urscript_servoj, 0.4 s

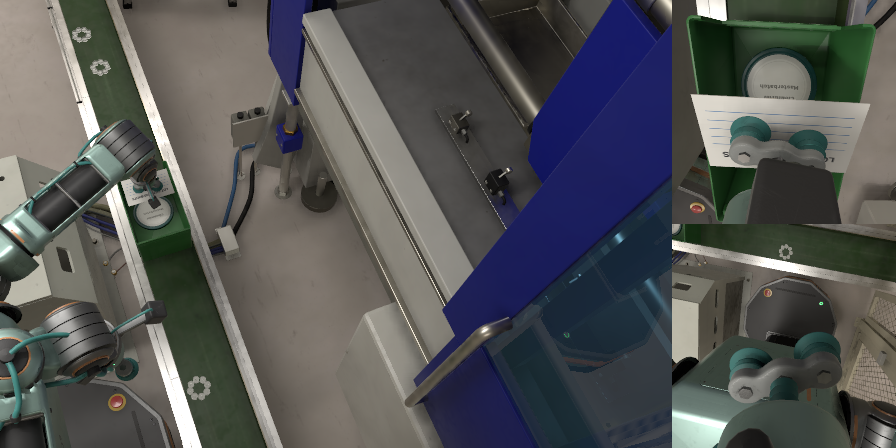R joints 165 18 88 104 77 -68 165, 278 -34 786, 10 14 -99, 42 -90 -8, 40. L joints 98 26 -29 86 -15 -3 52, 426 614 152, 5 23 -97, 98 -21 0, 0. Torso joints 513. Camera 355 -349 1723, 29 38 -88, 91 -39 13
servoj([2.8741, 0.3172, 1.5339, 1.8190, 1.3382, -1.1896, 2.8809]) # right
rq_move(0) # right
servoj([1.7161, 0.4553, -0.5080, 1.4938, -0.2571, -0.0508, 0.9105]) # left
rq_move(255) # left
set_torso([0.513])

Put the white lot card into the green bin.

servoj([2.8744, 0.3157, 1.5330, 1.8178, 1.3385, -1.1901, 2.8798]) # right
servoj([1.5911, 0.5794, -0.4176, 1.2620, -0.3767, -0.2592, 0.8946]) # left
